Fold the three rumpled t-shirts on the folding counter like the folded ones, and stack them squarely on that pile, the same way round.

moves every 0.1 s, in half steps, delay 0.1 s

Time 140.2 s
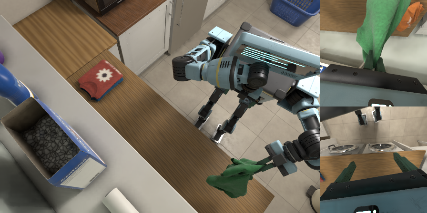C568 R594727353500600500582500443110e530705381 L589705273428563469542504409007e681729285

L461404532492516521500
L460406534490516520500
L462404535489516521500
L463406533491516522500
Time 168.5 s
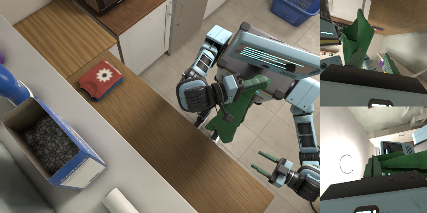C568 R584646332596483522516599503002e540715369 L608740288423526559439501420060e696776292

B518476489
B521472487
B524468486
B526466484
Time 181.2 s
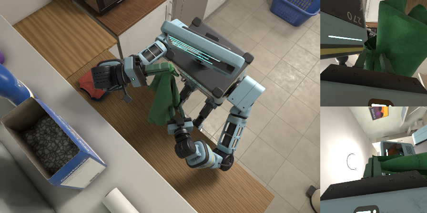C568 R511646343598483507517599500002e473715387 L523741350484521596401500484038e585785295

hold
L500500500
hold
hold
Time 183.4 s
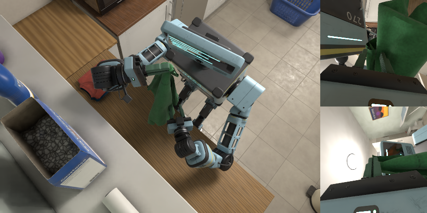C568 R511646343598483507517599500002e473715387 L523741350484521596401500484038e585785295

hold
hold
hold
hold
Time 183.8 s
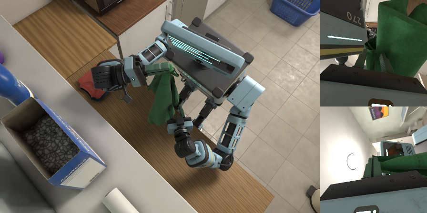C568 R511646343598483507517599500002e473715387 L523741350484521596401500484038e585785295

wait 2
L502510501
L503520502
L503520499
L503514499
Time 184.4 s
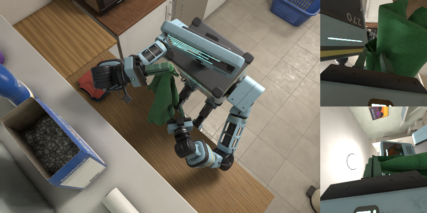C568 R511646343598483507517599500002e473715387 L523743351484521596401500484038e586786296

hold
L500500500
L500492500
L500486500
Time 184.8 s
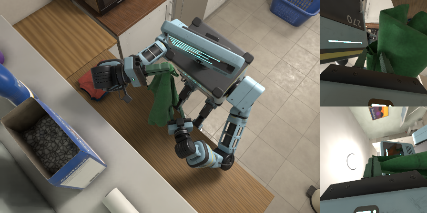C568 R511646343598483507517599500002e473715387 L523745350484521596401500484038e587787296

L500478500
L500476500
L502484501
hold
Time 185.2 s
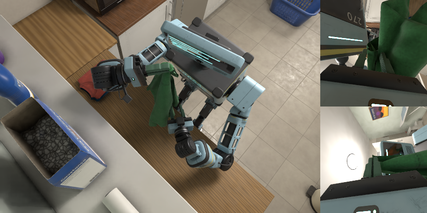C568 R511646343598483507517599500002e473715387 L523741350484521596401500484038e585785295

L500500500
hold
hold
hold
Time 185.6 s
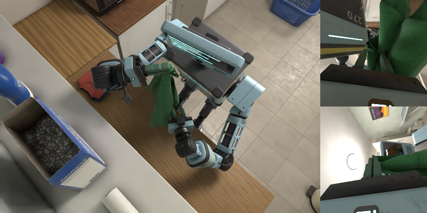C568 R511646343598483507517599500002e473715387 L523740350484521596401500484038e585784295

hold
hold
hold
hold
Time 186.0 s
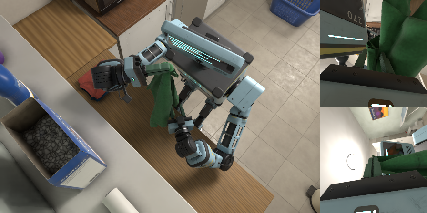C568 R511646343598483507517599500002e473715387 L523740350484521596401500484038e585784295

hold
hold
hold
hold
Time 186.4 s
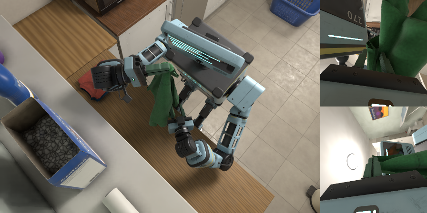C568 R511646343598483507517599500002e473715387 L523740350484521596401500484038e585784295

hold
hold
hold
hold
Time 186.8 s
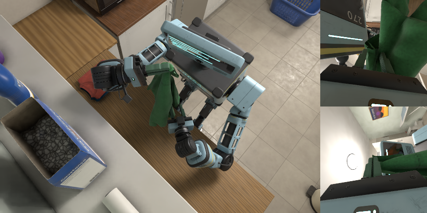C568 R511646343598483507517599500002e473715387 L523740350484521596401500484038e585784295

hold
hold
hold
L497496505
L495494511
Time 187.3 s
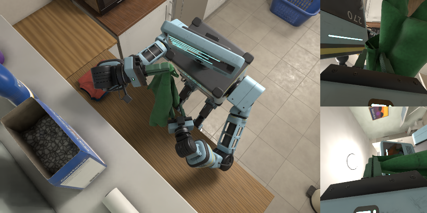C568 R511646343598483507517599500002e473715387 L523740351484521596401500484038e585784295

L496494514
L497494512
L495492511e497492498
L495494511
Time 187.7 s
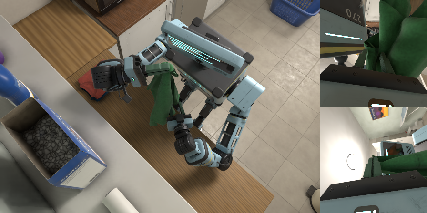C568 R511646343598483507517599500002e473715387 L522738353484521596401500484038e583784295

L499496506
hold
hold
L500500500
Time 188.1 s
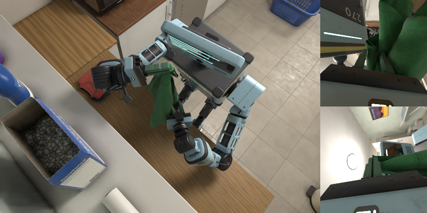C568 R511646343598483507517599500002e473715387 L522738354484521596401500484038e583783295

hold
hold
hold
hold
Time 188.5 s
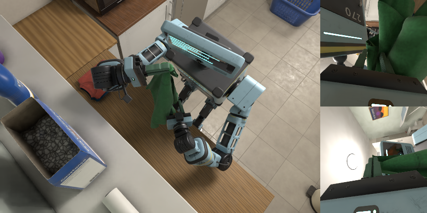C568 R511646343598483507517599500002e473715387 L522738354484521596401500484038e583783295

hold
hold
hold
hold
hold
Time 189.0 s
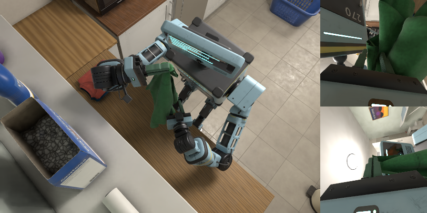C568 R511646343598483507517599500002e473715387 L522738354484521596401500484038e583783295

hold
hold
hold
hold
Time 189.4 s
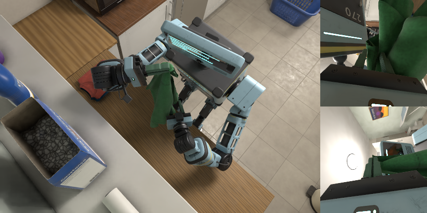C568 R511646343598483507517599500002e473715387 L522738354484521596401500484038e583783295

hold
hold
hold
hold
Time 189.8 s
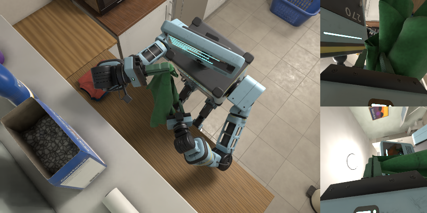C568 R511646343598483507517599500002e473715387 L522738354484521596401500484038e583783295

L496500502500500500490
L493502503500500500490
L492502502500500500490
L493502503500500500490
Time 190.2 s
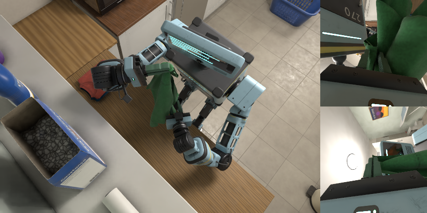C568 R511646343598483507517599500002e473715387 L521738355484521596401500484023e582783295

L493502503500500500490
L492502502500500500491
L492502502500500500494
L493504503
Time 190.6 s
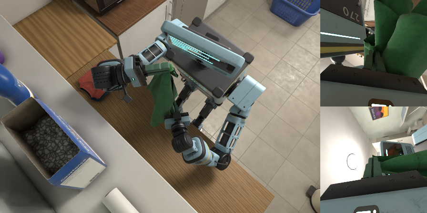C568 R511646343598483507517599500002e473715387 L519738355484521597401500484003e581783296

L496502502
hold
hold
L500500500500500500495
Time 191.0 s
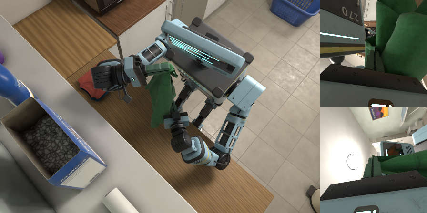C568 R511646343598483507517599500002e473715387 L519739356484521597401500484003e580783296

hold
hold
hold
hold
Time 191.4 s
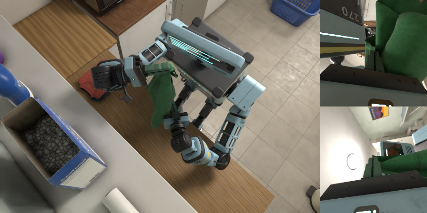C568 R511646343598483507517599500002e473715387 L519739356484521597401500484002e580783296

hold
hold
hold
hold
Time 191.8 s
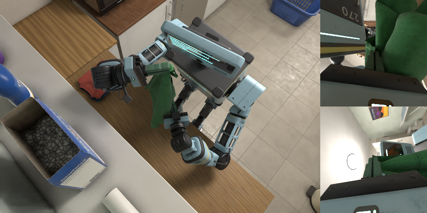C568 R511646343598483507517599500002e473715387 L519739356484521597401500484002e580783296

hold
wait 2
R499500502 L501500498
R491502504499504502500 L507494488497496501500
R480504509500508504500 L514488473496492500500
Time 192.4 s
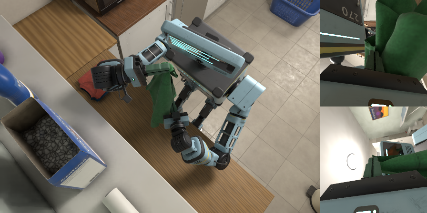C568 R511646344598483507517599500002e473715387 L519739355484521597401500484002e580783296

R467506515500512507500 L520480456494488499500
R458508519499516509500 L526472443492486497500
R451510522498518511500 L526466439489486498500
R451512522498516511500 L521466443488486497500
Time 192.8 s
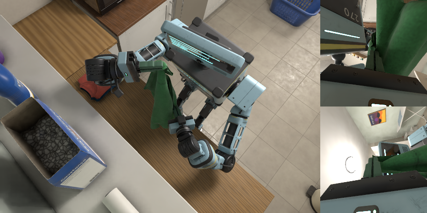C568 R504648346599488499512599499002e468716390 L523734347477525594403500476002e586779291

R451512522498516511500 L515464446489484498500
R452512520500518512500 L508462449490484496500
R454512521500520514500 L506460449489484495500
R452512520501522517500 L503458453488482493500
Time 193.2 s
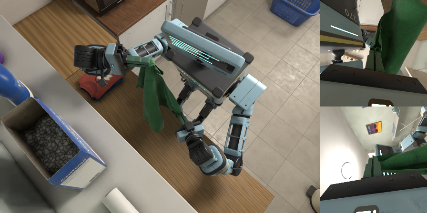C568 R494650350599496486504600497002e461716397 L527727335467533588406500465002e592770286

R451514522501524517500e468490548 L500456455488482493500
R451516522501524517500 L498452454488482493500
R449516522501524517500 L495450455488482493500
R450516520504524517500 L495450455486482492500
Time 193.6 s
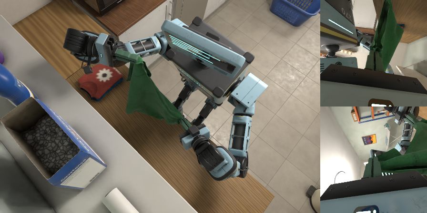C568 R483653355595508469491600497002e454714406 L527717325458543580411501453002e594757283

R451516522503524518500 L495446455486482492500
R451518522503524518500 L494442456488482493500
R449518522503522518500 L489440458488482493500
R447518521502522515500 L486436458488480493500e494418506
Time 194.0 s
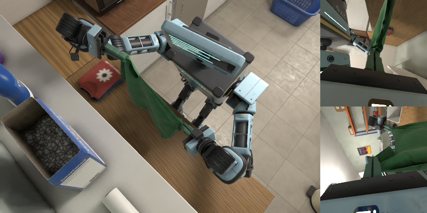C568 R472657359586520453478598502002e449713415 L526705315452553570418502442002e592743282

R445518520502524515500 L485434460488480493500e504408509
R448518519504524517500 L485436463487482494500e509406515
R460512520502520515500 L487444471489486495500e508418517
R472510515500514512500 L489460479492488497500
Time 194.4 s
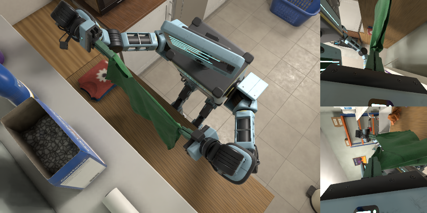C568 R461661363573531439468594509002e446712423 L523692306447561558427501432002e592724284

R480516502 L491488485
hold
hold
hold
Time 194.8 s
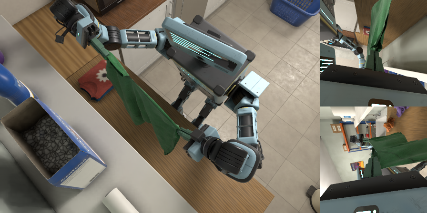C568 R456662365568534435464593511002e445712427 L522686303445564553431500428002e592716286

R501498503
hold
hold
hold
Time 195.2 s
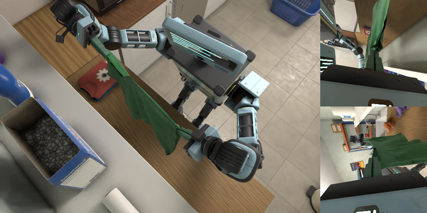C568 R457662365568534435464593511002e445712427 L522686303445564553430500428002e592716286

hold
hold
R499500502
hold
